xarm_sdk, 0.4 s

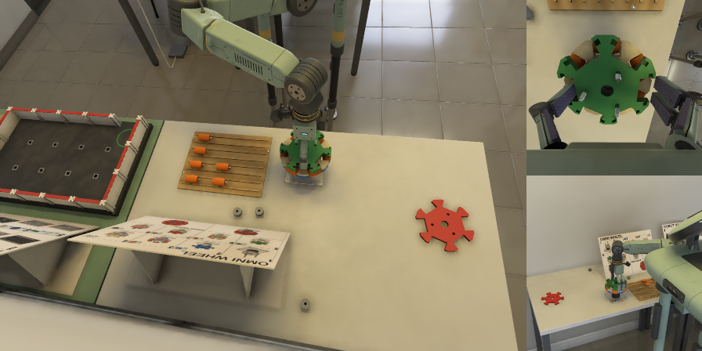R 673 83 96, 0 0 -100, -100 0 0, 115. Base. Camera 1153 135 838, -45 -18 -88, -17 98 -12
arm.set_servo_cartesian([673.3, 82.6, 95.5, 180.0, 0.2, -89.8])
arm.set_gripper_position(815)
base.move(0.0, 0.0, 0.0)

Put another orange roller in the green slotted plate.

arm.set_servo_cartesian([672.5, 82.2, 101.5, 180.0, 0.2, -89.8])
arm.set_gripper_position(850)
